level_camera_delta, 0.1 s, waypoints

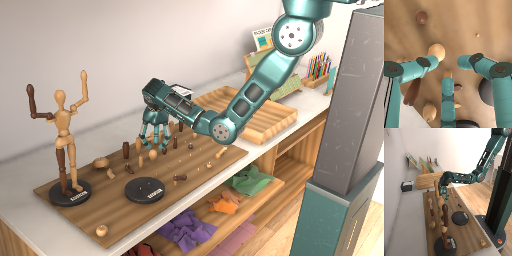R -92 690 1203, 0 100 0, 1 0 -100, 30, tips 0 -24 152, 20 12 153, -20 12 153. Base. Camera 785, 3 46 89, 100 -6 0

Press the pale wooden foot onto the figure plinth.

R500518500500499500499t500500500i500500500m500500500 B500500501
